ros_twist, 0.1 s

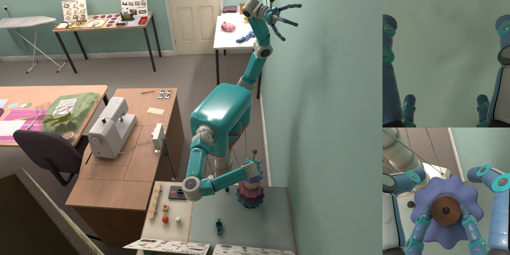R 322 -211 1122, -19 67 -72, 81 -32 -50, 55, tips 0 -39 123, 40 0 123, 0 29 126, -29 0 127. L 309 108 1800, 98 -14 -13, -6 -89 46, 126, tips 0 73 123, 73 0 123, 0 -73 123, -73 0 123. Base. Camera 644 -1058 2326, -47 54 -70, 82 57 -11

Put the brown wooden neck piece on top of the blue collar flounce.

right_twist: {linear: {x: 0.000, y: 0.000, z: -0.036}, angular: {x: 0.00, y: 0.00, z: 0.00}}
right_gripper: {position: 0.040}
right_thumb: {thumb_x: 0.000, thumb_y: 0.000, thumb_z: 0.000}
right_index: {index_x: 0.000, index_y: 0.000, index_z: 0.000}
right_middle: {middle_x: 0.000, middle_y: 0.000, middle_z: 0.000}
right_ring: {ring_x: 0.000, ring_y: 0.000, ring_z: 0.000}
left_twist: {linear: {x: 0.000, y: 0.000, z: 0.000}, angular: {x: 0.00, y: 0.00, z: 0.00}}
left_gripper: {position: 0.126}
left_thumb: {thumb_x: 0.000, thumb_y: 0.000, thumb_z: 0.000}
left_index: {index_x: 0.000, index_y: 0.000, index_z: 0.000}
left_middle: {middle_x: 0.000, middle_y: 0.000, middle_z: 0.000}
left_ring: {ring_x: 0.000, ring_y: 0.000, ring_z: 0.000}
cmd_vel: {linear: {x: 0.000, y: 0.000}, angular: {z: 0.00}}
